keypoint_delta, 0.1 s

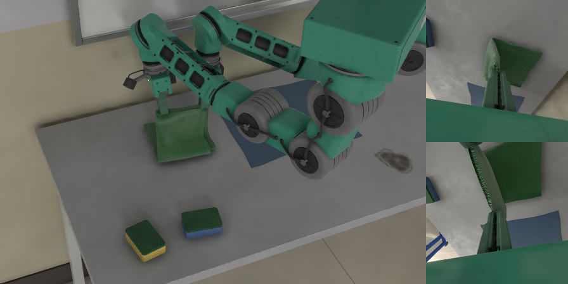R 8 1225 1515, -5 98 -20, -30 17 94, 4. L -97 1220 1480, 14 98 -12, -29 16 94, 2. Base. Camera 1356, 2 66 75, 100 -3 0

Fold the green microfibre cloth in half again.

R510486465501501503503500495 L510486466503499493500500502 B500500500
